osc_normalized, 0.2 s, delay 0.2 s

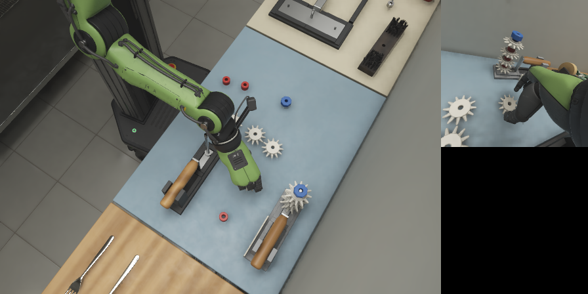R 525 -361 45, 10 11 -99, 75 -66 0, 37, tips 15 11 125, 15 82 126, 7 44 74, -10 40 66. Base. Camera 580 -625 916, -16 32 -93, 91 41 -1

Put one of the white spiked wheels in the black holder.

[0.014, -0.016, -0.084, -0.002, 0.000, 0.013, 0.22, 0.000, 0.000, 0.000, 0.000, 0.000, 0.000, 0.000, 0.000, 0.000, 0.000, 0.000, 0.000, 0.000, 0.000, 0.000]
